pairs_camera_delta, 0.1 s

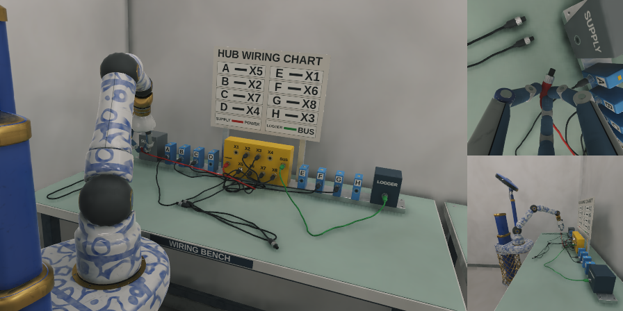R -335 -25 1440, -11 83 54, 97 -3 23, 8, tips 0 -14 147, 7 9 144, -7 8 144. Base. Camera 545, 6 -95 -31

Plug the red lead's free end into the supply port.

position x=-11 y=+4 z=+16 rotation rx=+0.5 ry=+8.7 rz=+2.6 grip=-8 thumb thumb_x=+0 thumb_y=+17 thumb_z=-9 index index_x=-14 index_y=-13 index_z=-10 middle middle_x=+12 middle_y=-12 middle_z=-10 | base forward=+0 left=+0 turn_left=+0.0
